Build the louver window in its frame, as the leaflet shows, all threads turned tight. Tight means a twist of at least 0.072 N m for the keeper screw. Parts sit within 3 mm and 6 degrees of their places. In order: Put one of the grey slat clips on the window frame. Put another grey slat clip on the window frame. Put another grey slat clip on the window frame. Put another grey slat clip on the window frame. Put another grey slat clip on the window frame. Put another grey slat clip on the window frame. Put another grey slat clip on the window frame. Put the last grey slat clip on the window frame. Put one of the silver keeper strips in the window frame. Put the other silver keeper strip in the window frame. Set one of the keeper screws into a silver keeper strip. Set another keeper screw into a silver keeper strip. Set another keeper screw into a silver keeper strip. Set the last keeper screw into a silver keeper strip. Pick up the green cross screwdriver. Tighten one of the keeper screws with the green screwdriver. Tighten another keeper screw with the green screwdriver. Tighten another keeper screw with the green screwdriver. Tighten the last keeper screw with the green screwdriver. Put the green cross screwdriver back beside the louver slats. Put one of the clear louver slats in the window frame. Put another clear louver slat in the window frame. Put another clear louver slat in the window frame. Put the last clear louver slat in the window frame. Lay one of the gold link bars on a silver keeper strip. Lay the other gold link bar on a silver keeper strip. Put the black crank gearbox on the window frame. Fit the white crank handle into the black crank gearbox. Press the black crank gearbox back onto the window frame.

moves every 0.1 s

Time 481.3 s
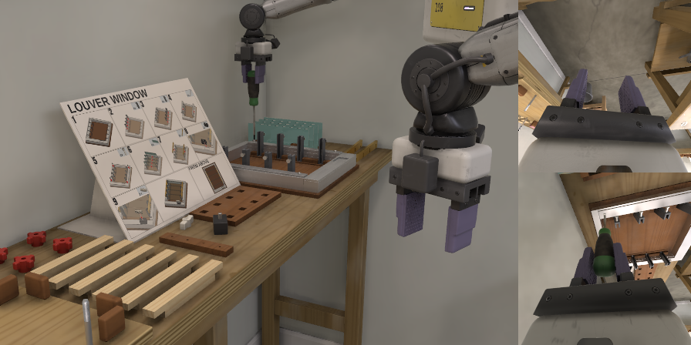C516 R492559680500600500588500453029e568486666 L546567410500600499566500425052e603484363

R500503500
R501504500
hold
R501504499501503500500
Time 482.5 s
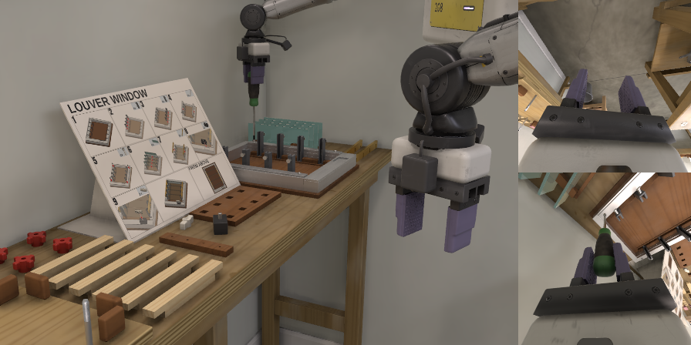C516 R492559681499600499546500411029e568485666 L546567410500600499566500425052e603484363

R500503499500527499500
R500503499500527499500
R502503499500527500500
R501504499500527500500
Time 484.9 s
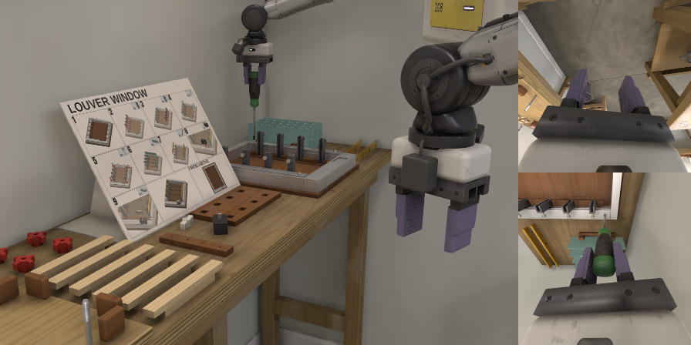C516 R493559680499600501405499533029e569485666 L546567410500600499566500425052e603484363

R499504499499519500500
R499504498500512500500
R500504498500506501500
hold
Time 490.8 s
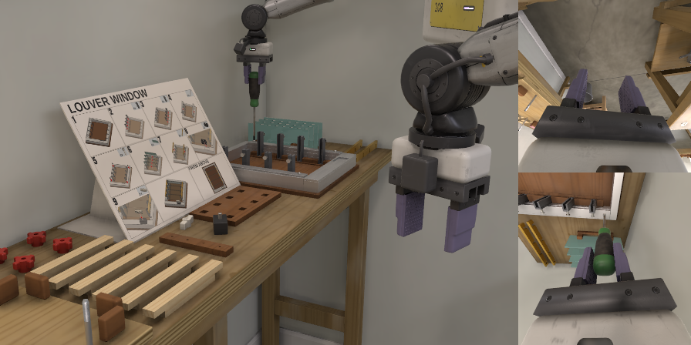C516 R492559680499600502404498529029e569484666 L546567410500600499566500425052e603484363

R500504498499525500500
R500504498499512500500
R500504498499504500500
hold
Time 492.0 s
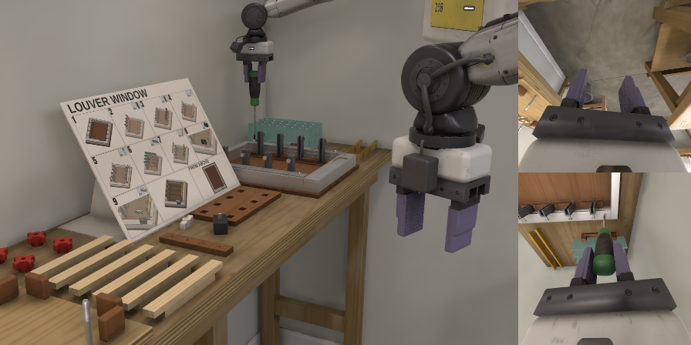C516 R493558680499600501404499527029e569484666 L546567410500600499566500425052e603484363

R500500500500453500500
R500500501500448500500
R500500501500447500500
R499500501500447500500
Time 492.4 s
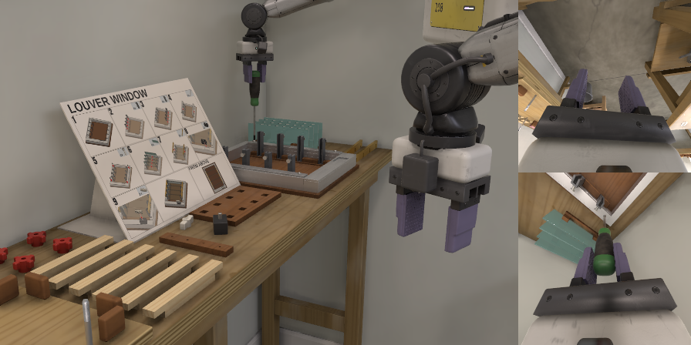C516 R493558680499600500412499453029e569484666 L546567410500600499566500425052e603484363

R500500500501447500500
R500500500501447500500
R500500500501446500500
R499500502500446500500
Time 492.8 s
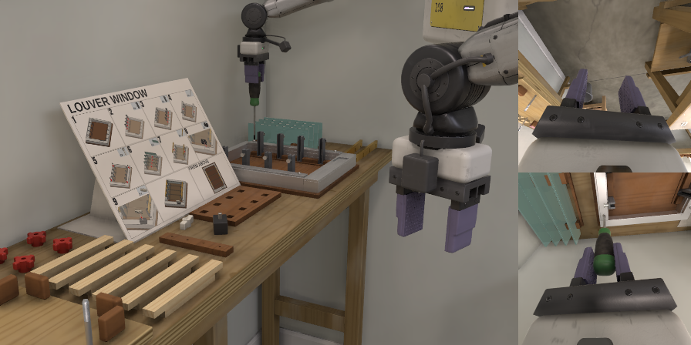C516 R492558680499600500472499404029e569484666 L546567410500600499566500425052e603484363

R499500502500447500500
R499500499501447500500
R499500499501446500500
R498500499501446499500
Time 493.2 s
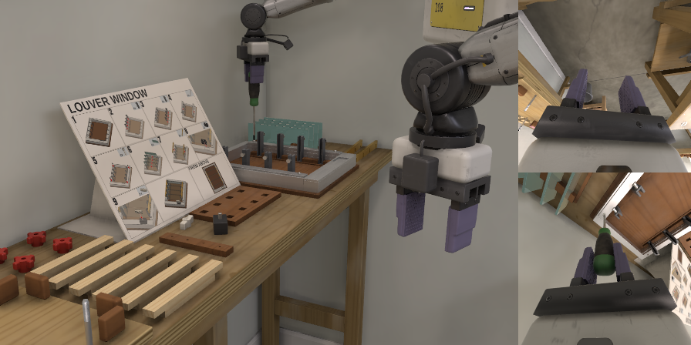C516 R492558680499600500548500412029e568485666 L546567410500600499566500425052e603484363

R498499500500449499500
R500499500500458500500
R500500500500469500500
R500502500500483500500
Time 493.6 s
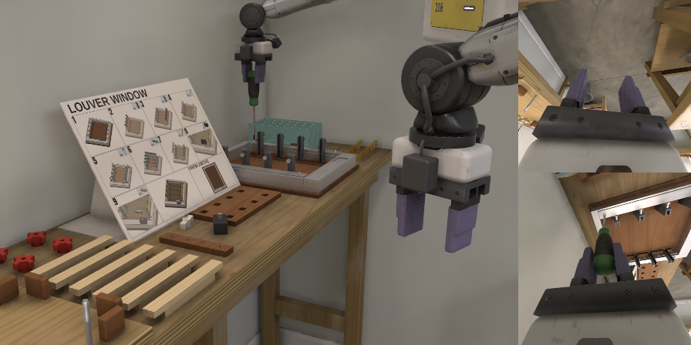C516 R492558680500600500587500451029e568486666 L546567410500600499566500425052e603484363

R500503500
R500503500
R500504499
hold
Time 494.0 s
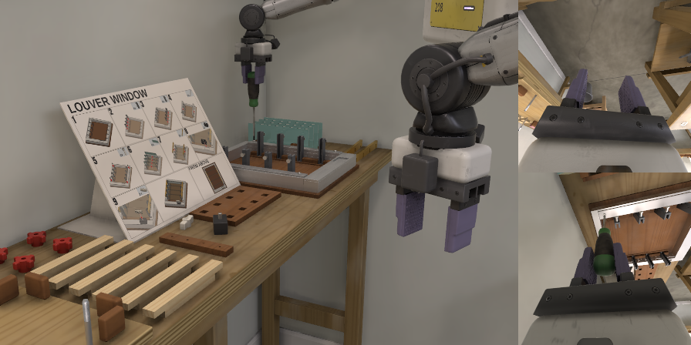C516 R492559680500600500588500453029e568486666 L546567410500600499566500425052e603484363

hold
hold
hold
hold
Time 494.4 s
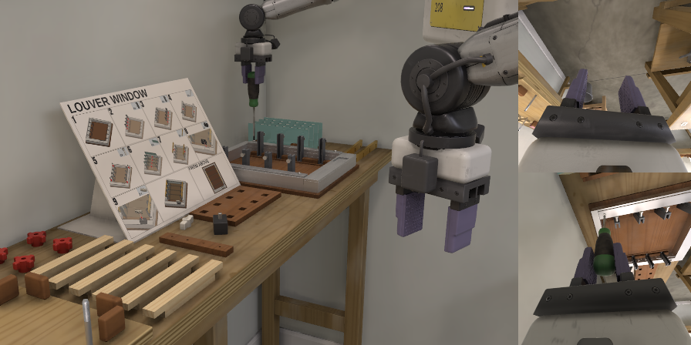C516 R492559680500600500588500453029e568486666 L546567410500600499566500425052e603484363

R501503499500501501500
R501504499500510501500
R500504499500521500500
R500504499500533500500
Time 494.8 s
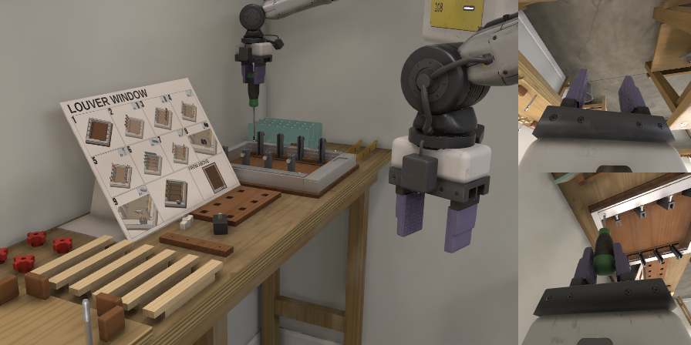C516 R492559680500600500580500441029e568486666 L546567410500600500566500425052e603484363

R502504500499541501500
R502504500499544501500
R500504499500545500500
R499504499500546499500
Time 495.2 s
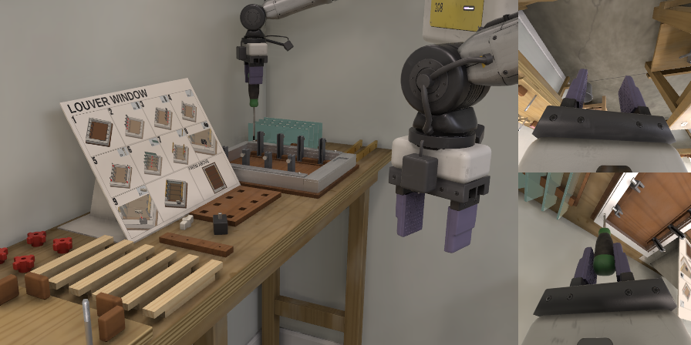C516 R492559680500600500523500403029e568486666 L546567410500600499566500425052e603484363

R501504500499546500500
R503504500499546501500
R501504498500546500500
R502504497500545500500
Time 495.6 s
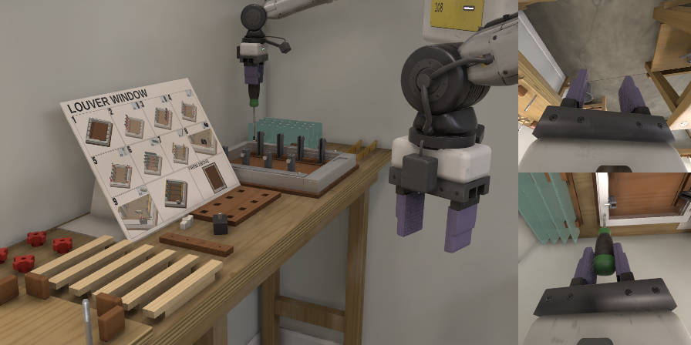C516 R492559680499600500458500409029e568485666 L546567410500600499566500425052e603484363

R501504497500545500500
R501504498499546500500
R501504498499546500500
R501504498499545500500
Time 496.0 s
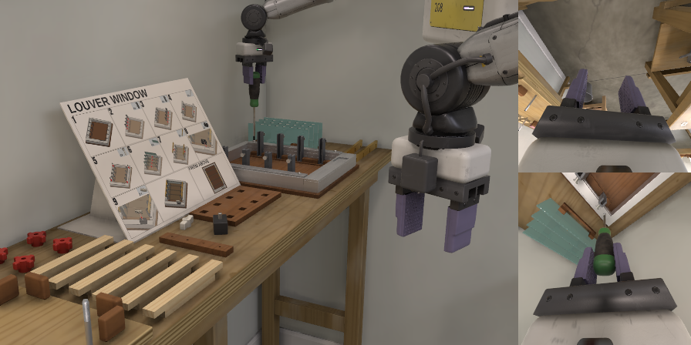C516 R492559680499600501415500447029e569485666 L546567410500600499566500425052e603484363

R501504499498545500500
R500504499498546500500
R502504497499546501500
R502504497499544501500
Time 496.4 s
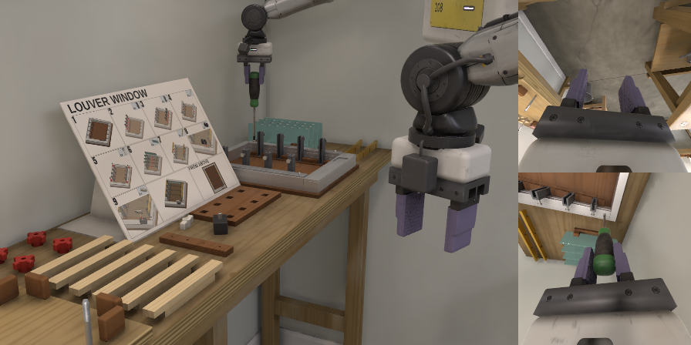C516 R493559680498600502402498518029e569485666 L546567410500600499566500425052e603484363

R500504497499537500500
R500504497499529500500
R500504498499516500500
hold
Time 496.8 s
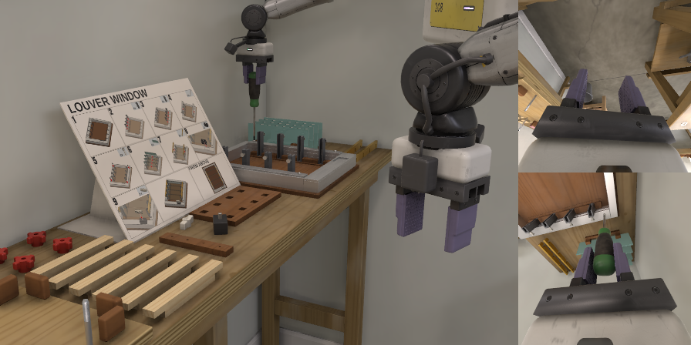C516 R493559680499600502413498550029e569485666 L546567410500600499566500425052e603484363

hold
R500504498
R500502498
R500500498
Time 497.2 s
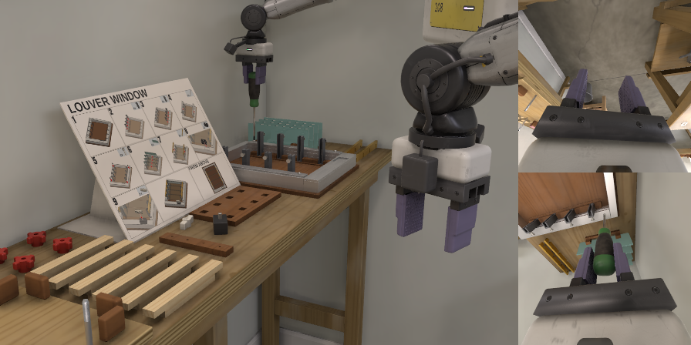C516 R492559680499600502413498550029e568485666 L546567410500600499566500425052e603484363

R500498499
R500497499499497500500
R500497499499488500500
R500499500499476500500
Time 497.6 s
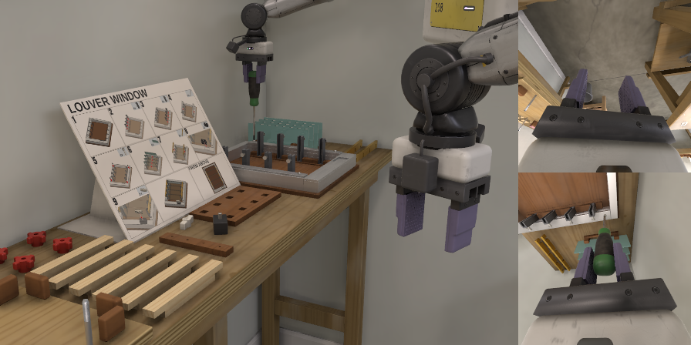C516 R492558679499600501408499539029e569484666 L546567410500600499566500425052e603484363

R501500500500463500500
R500499501500453500500
R500500502500448500500
R499500502500447500500
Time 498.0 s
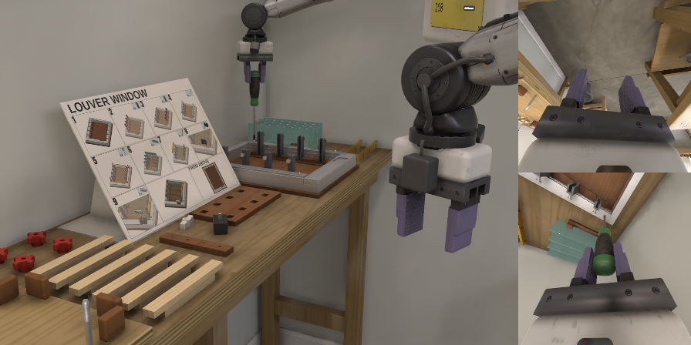C516 R493558680498600500404498471029e569484666 L546567410500600499566500425052e603484363

R500500500501447500500
R500500500501446500500
R500500500501446500500
R499500502500446500500
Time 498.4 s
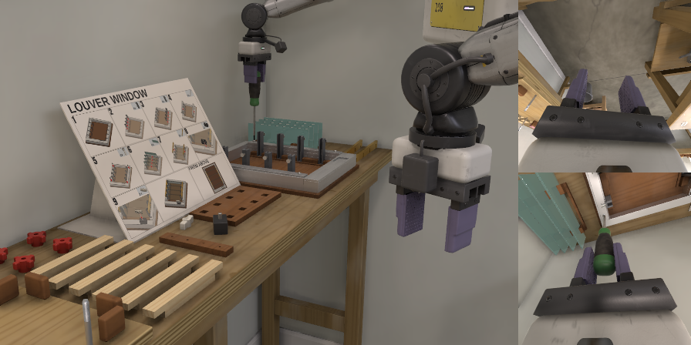C516 R492558680499600500454499411029e569484666 L546567410500600499566500425052e603484363

R498500500501447499500
R499500499501447500500
R499500499500446500500
R500500501500446500500
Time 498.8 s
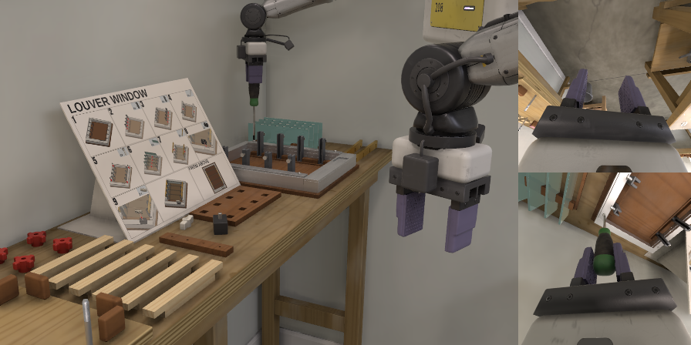C516 R492558680499600499530499405029e568485666 L546567410500600499566500425052e603484363

R499500501500447500500
R500499499501449500500
R500499499501458500500
R500500500500469500500
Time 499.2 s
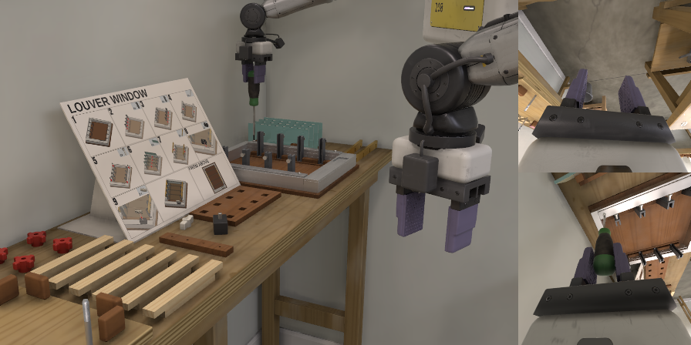C516 R492558680500600500583500444029e568485666 L546567410500600499566500425052e603484363

R500501500500483500500
R499502500500494500500
R499503500
R499504500
